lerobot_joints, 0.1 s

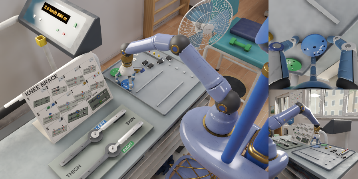R joints 0 51 7 72 -7 57 -81, 633 45 21, 0 0 -100, 0 100 0, 88, tips 0 -52 147, 45 26 147, -45 26 147. Torso joints 538. Base. Camera -123 888 1138, 44 -53 -72, -76 -65 1
{"j1.pos": -0.3, "j2.pos": 51.4, "j3.pos": 7.2, "j4.pos": 72.3, "j5.pos": -6.8, "j6.pos": 56.8, "j7.pos": -81.4, "grip.pos": 62, "thumb_x.pos": 0.0, "thumb_y.pos": -51.7, "thumb_z.pos": 146.9, "index_x.pos": 44.7, "index_y.pos": 25.9, "index_z.pos": 146.7, "middle_x.pos": -45.0, "middle_y.pos": 26.1, "middle_z.pos": 146.6, "t1.pos": 538.2, "forward.pos": 0.0, "left.pos": 0.0, "turn_left.pos": 0.0}

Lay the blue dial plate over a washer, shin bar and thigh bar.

{"j1.pos": 0.1, "j2.pos": 51.9, "j3.pos": 7.3, "j4.pos": 71.5, "j5.pos": -6.8, "j6.pos": 57.1, "j7.pos": -81.9, "grip.pos": 52, "thumb_x.pos": 0.0, "thumb_y.pos": -47.3, "thumb_z.pos": 146.4, "index_x.pos": 39.2, "index_y.pos": 22.4, "index_z.pos": 146.2, "middle_x.pos": -39.5, "middle_y.pos": 22.6, "middle_z.pos": 146.1, "t1.pos": 538.2, "forward.pos": 0.0, "left.pos": -0.1, "turn_left.pos": 0.0}
